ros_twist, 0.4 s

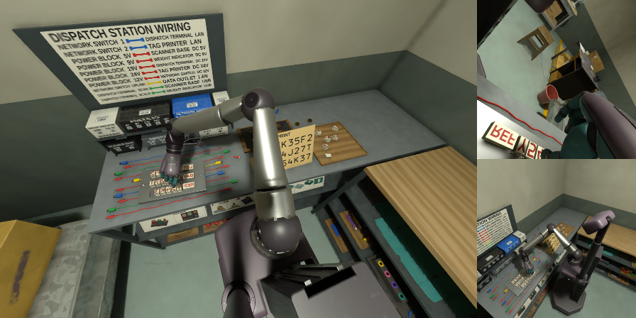R 413 297 125, -2 31 -95, -96 24 10, 29, tips 15 16 124, 15 77 125, 6 43 74, -10 41 65, -21 39 60. Base. Camera 11 132 772, 53 -18 -83, -32 -95 0

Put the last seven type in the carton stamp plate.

twist: {linear: {x: -0.054, y: -0.277, z: -0.002}, angular: {x: 0.14, y: -0.11, z: -0.41}}
gripper: {position: 0.029}
thumb: {thumb_x: 0.000, thumb_y: 0.000, thumb_z: 0.000}
index: {index_x: 0.000, index_y: 0.000, index_z: 0.000}
middle: {middle_x: 0.000, middle_y: 0.000, middle_z: 0.000}
ring: {ring_x: 0.000, ring_y: -0.003, ring_z: 0.002}
little: {little_x: 0.000, little_y: 0.000, little_z: 0.000}
cmd_vel: {linear: {x: 0.000, y: 0.000}, angular: {z: 0.000}}
